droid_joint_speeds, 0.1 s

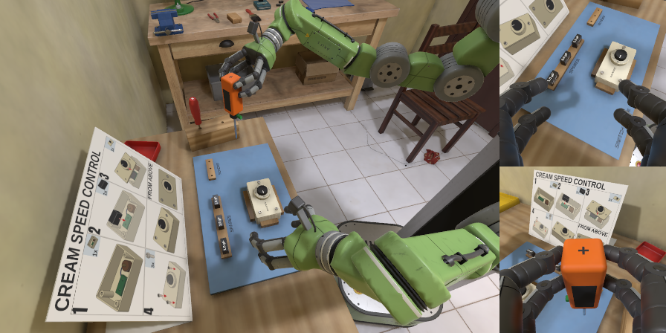R joints 11 8 73 34 83 -93 63, 705 -113 293, 57 71 -42, 78 -62 0, 35, tips 19 -24 146, 18 27 146, -18 26 146, -18 -24 146. L joints 26 -17 79 58 84 -121 75, 568 244 188, 50 -50 -71, -71 -70 0, 76, tips 18 46 147, 18 -46 147, -18 -45 147, -18 45 147. Torso joints 705. Base. Camera 592 468 655, 8 -64 -77, -99 -11 -2

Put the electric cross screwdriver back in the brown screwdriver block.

[0.14, 0.11, -0.11, 0.00, -0.49, 0.47, 0.08, 0.84, 0.000, 0.000, 0.000, 0.000, 0.000, 0.000, 0.000, 0.000, 0.000, 0.000, 0.000, 0.000, 0.00, 0.01, 0.00, -0.01, 0.00, 0.00, 0.01, 0.41, 0.000, 0.000, 0.000, 0.000, 0.000, 0.000, 0.000, 0.000, 0.000, 0.000, 0.000, 0.000, 0.000, 0.000, 0.000, 0.00]
